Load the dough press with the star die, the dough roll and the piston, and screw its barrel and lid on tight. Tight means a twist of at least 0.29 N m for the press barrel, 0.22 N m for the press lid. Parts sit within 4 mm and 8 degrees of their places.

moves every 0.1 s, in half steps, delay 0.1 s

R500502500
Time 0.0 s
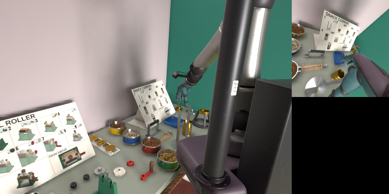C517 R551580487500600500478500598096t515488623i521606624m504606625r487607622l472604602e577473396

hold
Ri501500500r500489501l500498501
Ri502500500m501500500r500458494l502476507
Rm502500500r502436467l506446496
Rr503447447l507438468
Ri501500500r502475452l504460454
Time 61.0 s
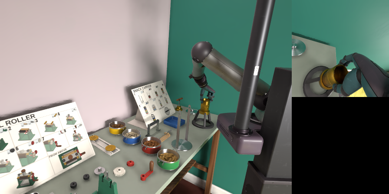C517 R608601557499600500595501530050t514514624i524579625m506579625r490543556l478542551e564515467

R500504498498636500500
R502504498498628500500t506536491i498482497
R502504500498616500500
R502504500498604500500
R504504499498592502500
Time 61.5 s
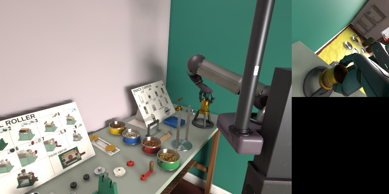C517 R608601557501600501580500439050t514514624i524579625m506579625r490543556l478542551e566529487

R504504499498580502500e539518555
R503504497498568502500t507536490
R502504498498556502500
R500502498500544502500t512536490m498482495
R499502496500530502500
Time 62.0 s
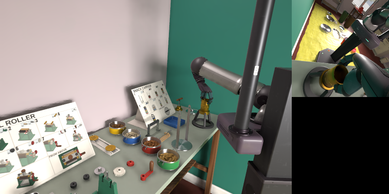C517 R609601557500600500535500406049t509515624i525578625m508580625r490543556l478542551e574532499

R499502496500518500500t517536490
hold
Rt518536490i495482496
hold
Rt519536490
Rt515530493i497485497m500486496
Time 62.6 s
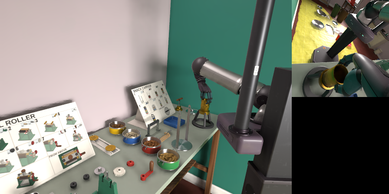C517 R608602557500600500524500403049t508515624i525579625m506579625r490543556l478542551e576532500

R503500497t507511499i499494499m500495499
Rt500499500i500501500m500501500
R503498497t500497500i500503500m500503500
Rt500496500i500505500m500505500
R502496498t504485500i499515500m500516500r500499502l500499503
R502496498t507485500i499511500m500512500r500498506
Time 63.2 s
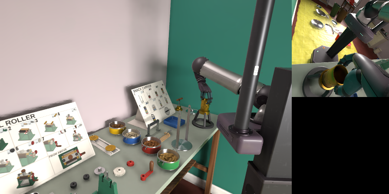C517 R608601557500600500523500403062t508509624i526586625m506585626r490543556l478541552e576532500

R502490498500496502500t506491500i498507500m500507500r500499505l500498506
R503482497500490502500t504499500i499500500r500499503
R503470497500476500500t501503500r500498504l500500503
R504462499500466500500m500499500l501500502
R503460505500458500500
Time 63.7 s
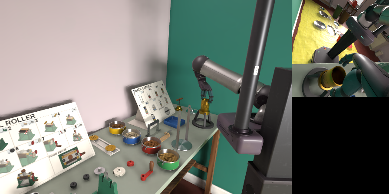C517 R609598557500600500530500405077t514500624i524592626m506593626r490540563l478540557e576530499

R507462513500454500500t501501501r500500502
R512472524502452500500l500500501
R518482535502452500500r500501501
R524494542500452500500r500501501e501508504
R528498543500450500500
